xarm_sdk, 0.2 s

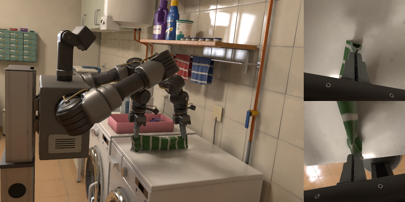R 403 90 941, 3 18 -98, 1 -98 -18, 2. L 669 97 927, 23 1 -97, 2 -100 0, 3. Base. Camera -50 -1242 1375, 36 92 -18, 93 -35 8
right.set_servo_cartesian([403.2, 89.5, 941.0, -169.7, -2.0, 0.4])
right.set_gripper_position(17)
left.set_servo_cartesian([668.9, 97.0, 927.3, -179.9, -13.4, 1.1])
left.set_gripper_position(26)
base.move(0.0, 0.0, 0.0)

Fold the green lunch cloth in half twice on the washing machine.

right.set_servo_cartesian([403.1, 77.3, 928.7, -167.5, -1.8, 0.4])
right.set_gripper_position(2)
left.set_servo_cartesian([669.5, 87.2, 917.0, -179.2, -12.8, 0.9])
left.set_gripper_position(0)
